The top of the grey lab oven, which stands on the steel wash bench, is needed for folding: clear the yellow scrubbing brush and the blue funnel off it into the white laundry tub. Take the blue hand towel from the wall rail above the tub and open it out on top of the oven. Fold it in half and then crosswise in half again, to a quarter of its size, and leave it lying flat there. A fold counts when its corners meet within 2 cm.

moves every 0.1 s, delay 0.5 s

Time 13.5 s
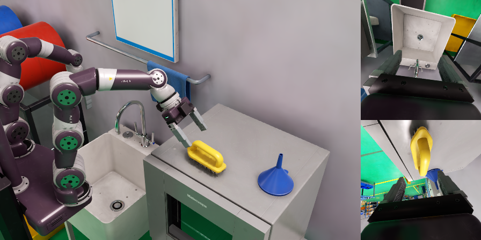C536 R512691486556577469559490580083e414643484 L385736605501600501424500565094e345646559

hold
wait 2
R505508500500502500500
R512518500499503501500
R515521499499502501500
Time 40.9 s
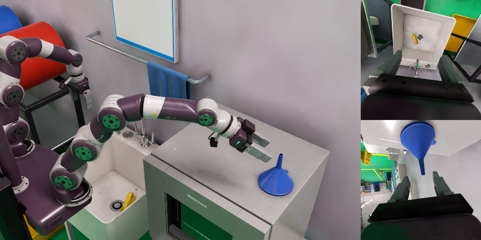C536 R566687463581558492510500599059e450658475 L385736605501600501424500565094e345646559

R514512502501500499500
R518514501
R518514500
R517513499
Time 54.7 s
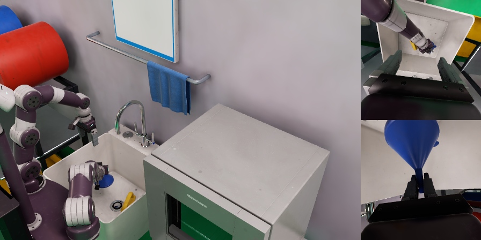C536 R382877645490558581401501488018e394795550 L385793605501600500424500565094e346700559

R500520498e500521500 L500520499e500521501
R500519499e500521500 L500520499e500521501
R500518499e500520500 L500519498e500520500
R500519499e500521500 L500519498e500520500
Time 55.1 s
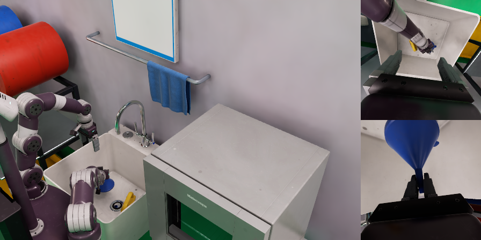C536 R382886645490558581401501488018e394804550 L385802605501600500424500565094e346710559

R500519499e500520500 L500519499e500520500
R500519499e500520500 L500519499e500521500
R500518499e500519500 L500518498e500521500
R500516499e500517500 L500516498e499520499
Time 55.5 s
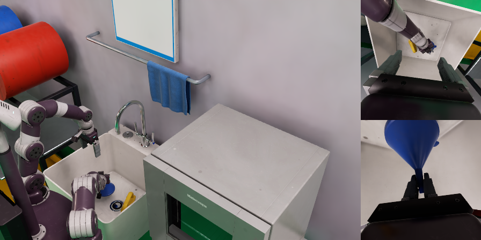C536 R382896645490558581401501488018e394813550 L385811605501600500424500565094e346719559

R501512499e500514500 L500513499e499519499
R501509499e500511500 L500509499e500514500
R500506499 L500506498e500508500
R500502499 L501503498
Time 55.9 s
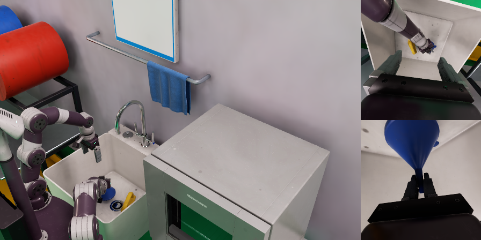C536 R382905645490558581401501488018e393822550 L385820605501600500424500565094e346728559

hold
R500499499
hold
hold
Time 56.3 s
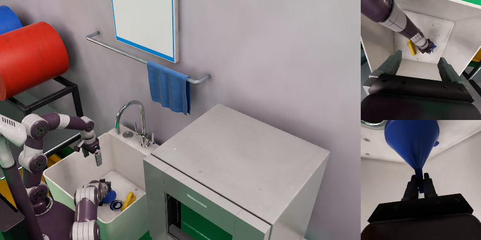C536 R382909645490558581401501488018e394826550 L385825605501600500424500565094e345734558

hold
R500501499
R500503499
R500505499
R500505498
R500504498
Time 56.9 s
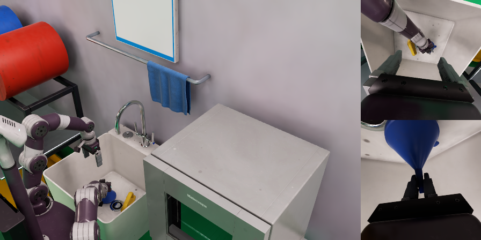C536 R382909645490558581401501488018e394827550 L385825605501600500424500565094e345734559

R500505499
R500505499
R500504499
R500504499
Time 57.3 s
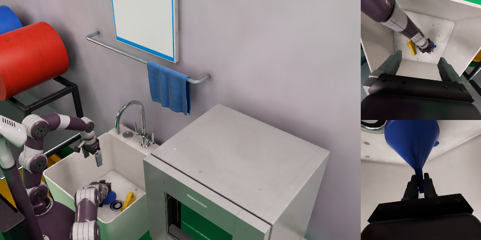C536 R382912645490558581401501488018e394829550 L385825605501600500424500565094e345734559

R500504499
R501505498
R500499499
hold
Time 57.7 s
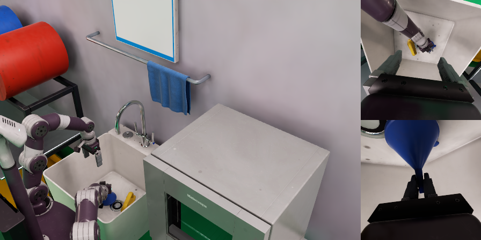C536 R382914645490558581401501488018e394832550 L385825605501600500424500565094e345734559

R500498499
hold
hold
hold
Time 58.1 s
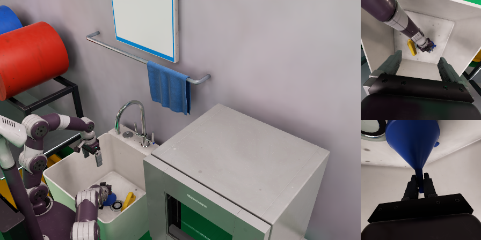C536 R382915645490557581401500487018e394833549 L385825605501600501424500565094e345734559

R500499499500500500532
hold
hold
R501498499
hold
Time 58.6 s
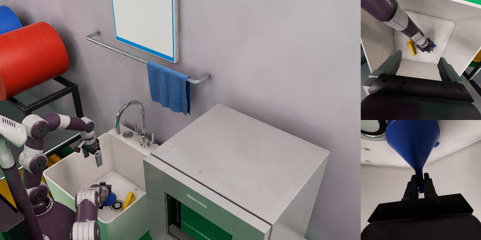C536 R382915645490558581401501488018e394833549 L385825605501600500424500565094e345734559

R501491497
R501481493
R501471491
R501465490
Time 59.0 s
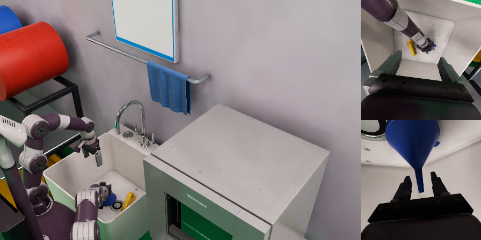C536 R382915645490558581401501488050e394833549 L385825605501600500424500565094e345734559

R501469491
R501477494
R500487496
hold
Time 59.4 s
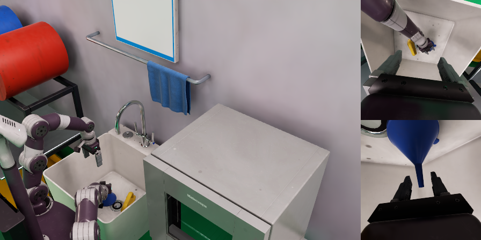C536 R383910643490558581401501488050e394823549 L385825605501600500424500565094e345734559

hold
hold
hold
R501499499501500500500
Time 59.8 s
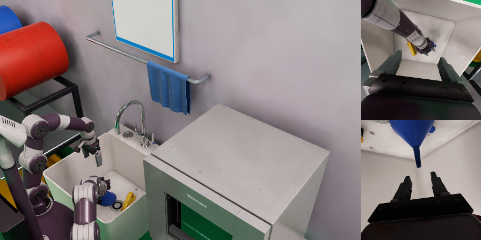C536 R383898640490557581401501488050e394812548 L385825605501600500424500565094e345734559

R503499499
R503500498
hold
hold
hold
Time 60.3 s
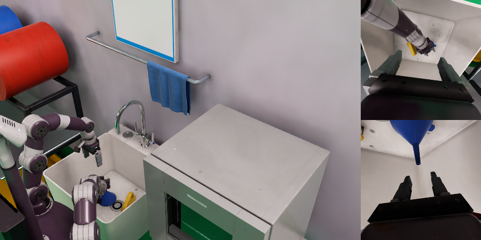C536 R383898640490557581401501488050e394812548 L385825605501600500424500565094e345734559

R500497499 L500498499
R501494499e500495500 L500494499e500495500
R501488499e500490500 L500488498e500489500
R500482499e500484500 L500483498e501483501
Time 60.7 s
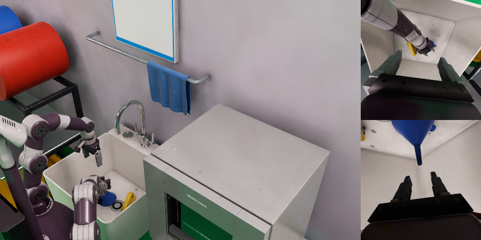C536 R384898640490557581401501487050e394812548 L385825605501600500424500565094e345734559

R500478499e500480500 L500478498e500480500
R500474499e500476500 L500474499e499479499
R500474499e500476500 L501474499e499479499
R500477499e500479500 L501477499e500480500
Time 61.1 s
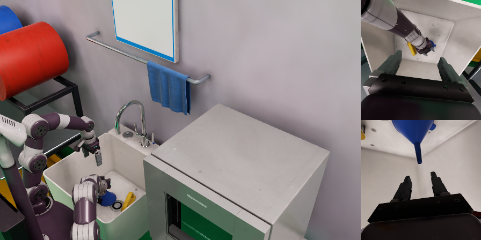C536 R384896640490557582401501488050e394810548 L385823605501600500424500565094e345732558

R500479499e500481500 L500479499e500480500
R500479499e500480500 L500479499e500480500
R500480499e500481500 L500480498e501480501
R500480499e500481500 L500480498e501480501
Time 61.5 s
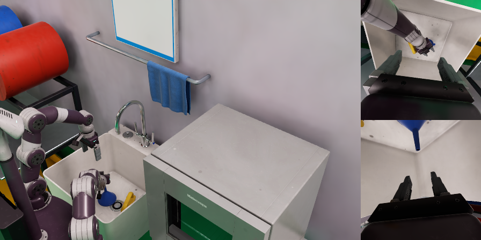C536 R384885640490557582401501488050e394800548 L385812605501600501424500565094e345723558

R500479499e500480500 L500479498e500480501
R500478499e500480500 L500479498e500480500
R500479499e500480500 L500479499e501480501
R500479499e500480500 L500479499e501480501
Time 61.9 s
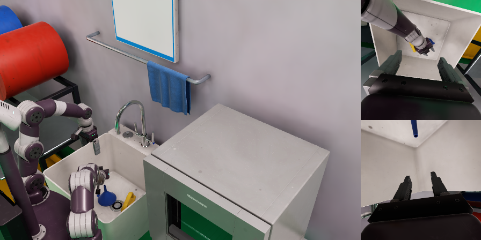C536 R384876640490557582401501488050e394791548 L385803605501600500424500565094e345714558

R500478499e500480500 L500479498e500480500
R500479499e500480500 L501480498e500480500
R500480498e500481500 L501480498e501480501
R500481498e500482500 L500481499e501480501
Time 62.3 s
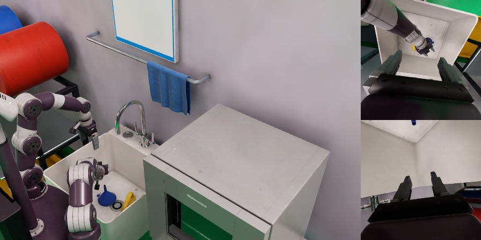C536 R384867640490557582401501488050e394782548 L385794605501600500424500565094e345705558

R500483499e500485501 L500484499e502481502
R500489499e500490501 L500489498e502486502
hold
hold
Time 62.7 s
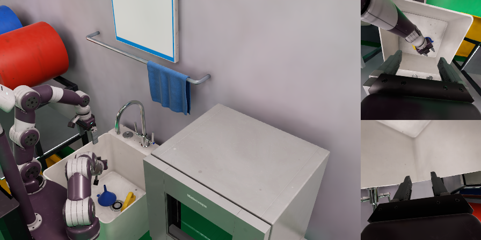C536 R384859640490557581401501488050e394773548 L385786605501600500424500565094e345696558

hold
hold
hold
R510494498502500498500 L505500503502498498495
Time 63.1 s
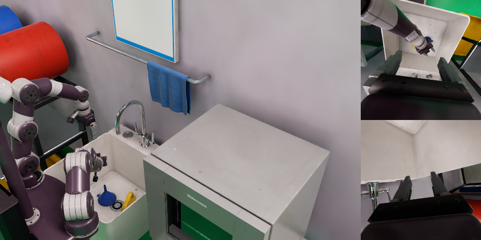C536 R384854640490557581401501488050e394768548 L385781605501600500424500565094e345690559

R521488497503501496500 L511503509505496496486
R532482496505501493500 L518505514508495494500
R541477496507501490500 L523506518510493491491
R545476495507502488500 L525505519510492489500
R547476495508502488500 L527504519510492488495
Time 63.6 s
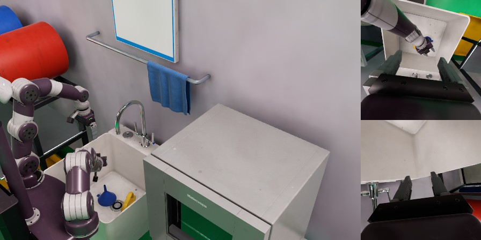C536 R384854640490557582401501487050e395768548 L385781606501600501423500564092e345690559

R545478494508502488500 L528503517510492487500
R544479494508503488500 L529503515510492486497
R543480494508504488500 L529502514510492485500
R542481493507504487500 L530501513509492485497
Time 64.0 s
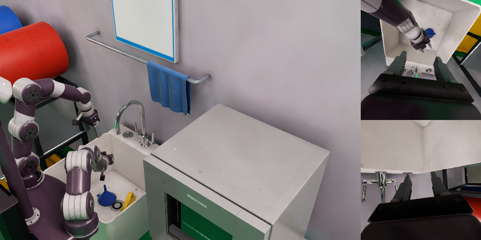C536 R399846638498551586402514489050e402761545 L394784613511599513418502557071e348691561

R541482493507504487500 L530500512508492485500
R540482494507504488500 L529500512508493484497
R540482493506505488500 L529501511507494483500
R539481493506505487500 L528500511506494483500
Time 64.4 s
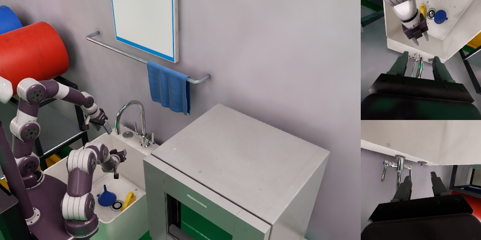C536 R419837636509540591406533495050e410757542 L406786620527592528413511547063e352693563

R536481492506505487500 L526499510506494483500
R533481491506505487500 L524498508506494482497
R530480490506505487500 L521497506505495482500
R527480489506505488500 L518496505505495482500
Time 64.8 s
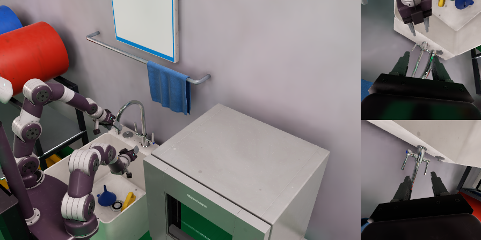C536 R437829633520528594413550504050e417756540 L419787626543580541412526539057e357696566

R525480488506505488500 L515495505505495482500
R524480487506505487500 L514494504504496482500
R523480487506505487500 L514495503504497482500
R523480488506505487500 L513494504504497482497
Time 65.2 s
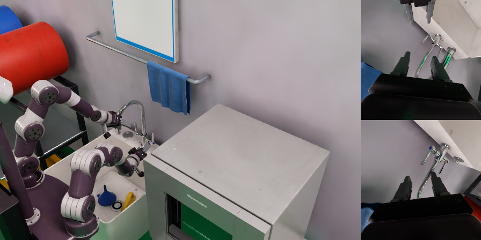C536 R452821629531515594426565514050e422756537 L430787631557564552418546534054e362700570

R522480488506505488500 L513495504503498482500
R522480487505506488500 L513494504503498482500
R522480487505507487500 L513494504503498482500
R522480487505507487500 L512495504503499482500
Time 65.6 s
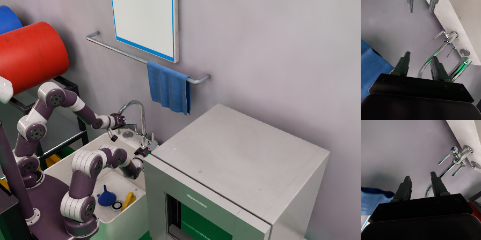C536 R464813624539501592441577525050e426755535 L437786634568544559430564532054e367705573

R521481488504507488500 L512496504502500482500
R520481489504507488500 L511495504502500481500
R517482490504506488500 L509495504503501482500
R514483491504506488500 L507496504503501482500
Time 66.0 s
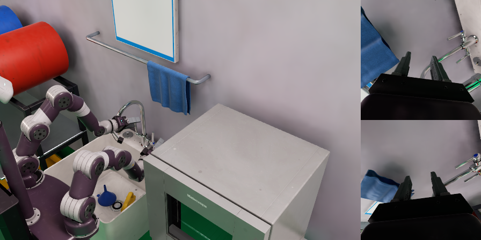C536 R474804619545486588459584535050e430756533 L443783636574523563448579532051e373712577

R510486492504506488500 L504497504503501482500
R508486494504505488500e504513499 L502497503503501481500e508517507
R507487495504505489500 L501497503503502482500
R506487494504505489500 L502498503504502481500
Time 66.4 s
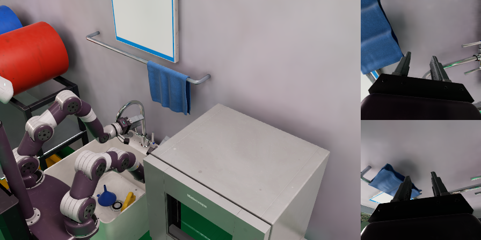C536 R483796614550472582479588543050e433757531 L448782638577500563472590534051e379722582

R505487495504505489500 L501498504504502482500
R506487495504506489500 L501498504504503482500
R506487495504506490500 L501497503504504482500
R506487495504506490500 L501497504505504483500
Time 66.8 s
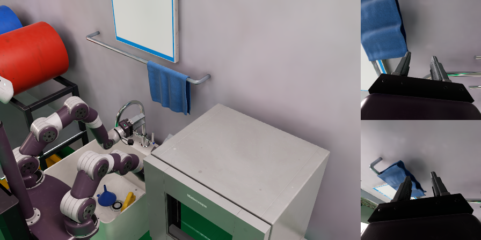C536 R488790611550459576499588548050e435761530 L450781640575477562497593537051e384733586

R507485498505506489500 L502495507505503484500
R509485503505505490500 L504492510504503485500
R512483510504504492500 L507488515504501488500
R513482515504503494500 L509485519504499491500
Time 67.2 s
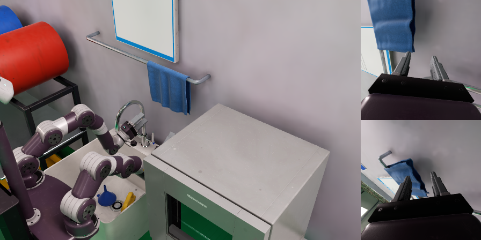C536 R491785609548447570518584552050e437765531 L451780642568454557524588541051e388747590

R511484515504502495500 L507485517503499494500
R507489511502501497500 L505489512501499497500
R503493505501501499500 L503493506500499499500
hold
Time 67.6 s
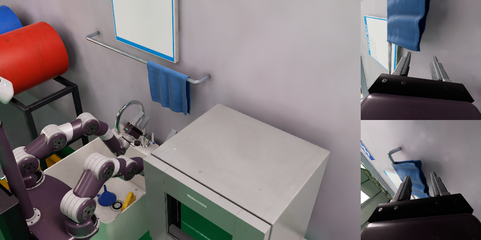C536 R495779610544435562534576555050e440771533 L453777646558436550546576545051e390759592

hold
L499499499500500500500
hold
hold
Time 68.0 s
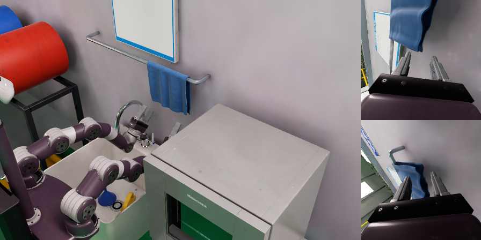C536 R500773616541429558541571558050e442775536 L457773652551429548552571548051e390764593

hold
L498498499
R498499500 L498497498
hold
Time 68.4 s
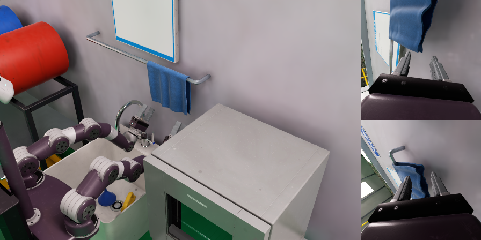C536 R500773616542429557541571558050e442775537 L457772652551429548552571548051e390764593

hold
hold
R500491500500501500486 L499492500500498500485
R502483502500502500476 L499484501500496500475
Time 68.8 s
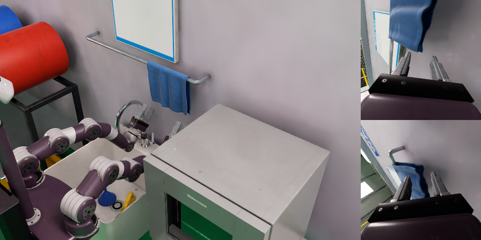C536 R500773617542429557541571558050e442776537 L457772652551429548552571548051e390764593

R503480504500503500500 L500482501500496500500
R503481505 L502482502500496500500
R505484507500501500500 L504485505
R506487507 L505488507
R506489507 L504490507
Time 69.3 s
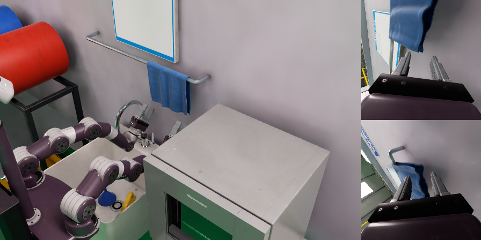C536 R501771617542429557542571557035e442773537 L457770653550429550550571550030e390761592

R504490506 L503491505
R501494502 L501494502
R499497499
hold
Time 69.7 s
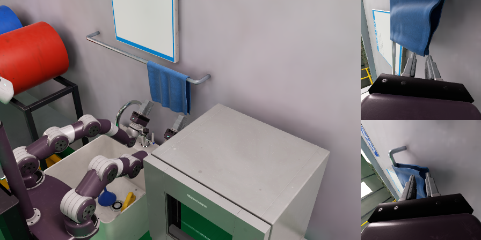C536 R503763620544429556543571556026e443771539 L459763655548429552548571552026e391758592

hold
R500496502 L503496502
R501494504 L506492504
R501494504e503498505 L508492503
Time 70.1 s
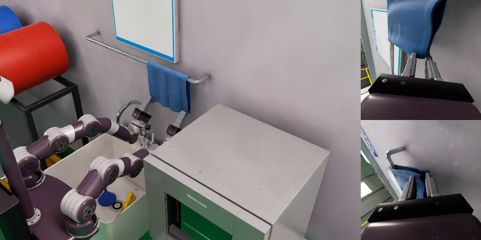C536 R505760622544429556543571556026e443771539 L460760657548429552548571552026e391758592

R501495503 L510492500
R501495502 L510493498
R500496501499500500490 L509495498500500500490
R499498500499500500490 L505497499500500500490
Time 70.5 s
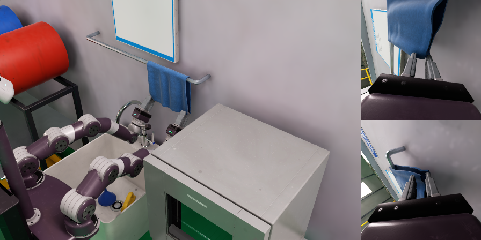C536 R505759623544429556543571556026e444772540 L461759658548429552548571552026e391759592

R499499500500500500490 L501500500500500500492
R499499499500500500484 L499500500500500500492
hold
hold
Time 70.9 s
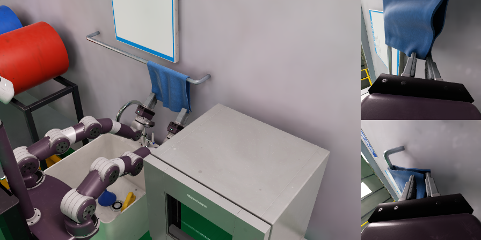C536 R506758625544429556543571556026e444770541 L466757658548429552548571552021e392762591

hold
hold
hold
hold
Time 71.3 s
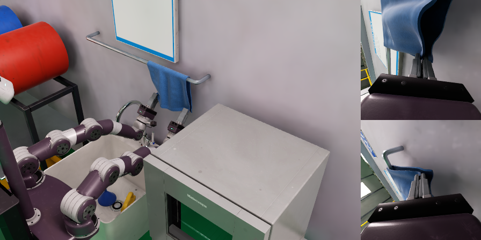C536 R506758626544430556543571555002e444770541 L467757659548429552548571552008e392763591

hold
hold
hold
hold
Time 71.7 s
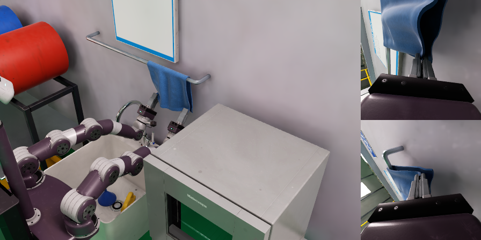C536 R506758625544430556543571555002e444770541 L467757659548429552548571552008e392763591

hold
hold
hold
hold
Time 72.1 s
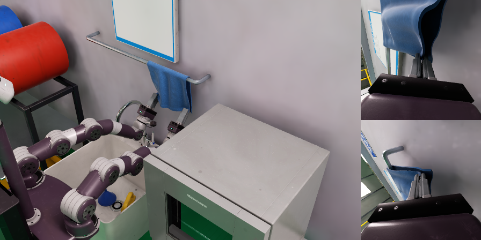C536 R506758625544430556543571555002e444770541 L467757659548429552548571552008e392763591

hold
R498499499501500499515
R498498500
R499493500
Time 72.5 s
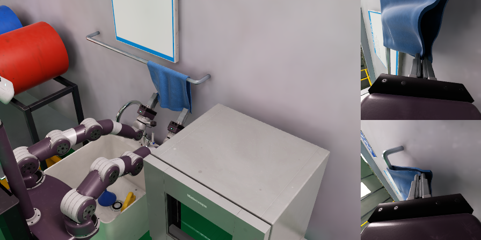C536 R506758625544430556543571555002e444770541 L467757659548429552548571552008e392763591

R500487500
R499490500
R499496499
hold
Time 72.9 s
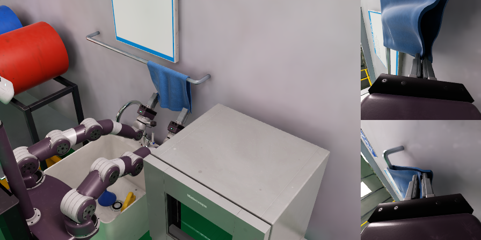C536 R506758626543429556543571556017e444772541 L467757659548429552548571552008e392763591

R499499499500500500482
hold
hold
hold
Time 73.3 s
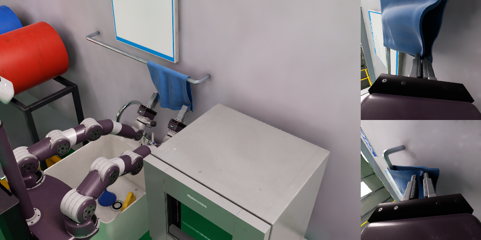C536 R507755626543429556544570556017e444770541 L467757659548429552548571552008e392763591

hold
hold
hold
hold
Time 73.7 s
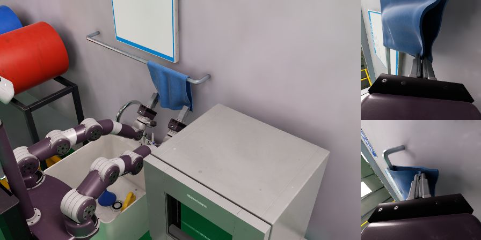C536 R507755626543429556543571556003e445770541 L467757659548429552548571552008e392763591

hold
hold
hold
hold
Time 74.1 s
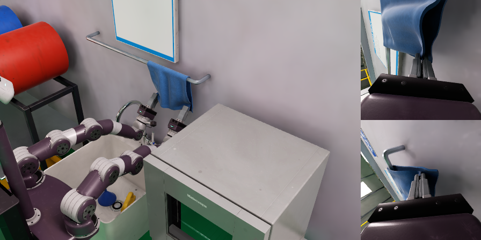C536 R507755626543429556543571556003e445770541 L467757659548429552548571552008e392763591

R498498498
hold
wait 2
R493497491498500501500 L492497491499501501500
R486495482497500502500 L484495483498502502500
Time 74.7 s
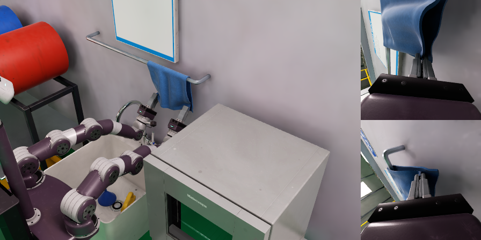C536 R507755626543429556543571556003e444769541 L467757659548429552548571552008e392763591

R481492474497499503500 L477490477497503503500
R479492471496498503500 L474489475496504504500
R478492470495498503500 L474489474496505504500
R479493471496499503500 L475490474496504504500
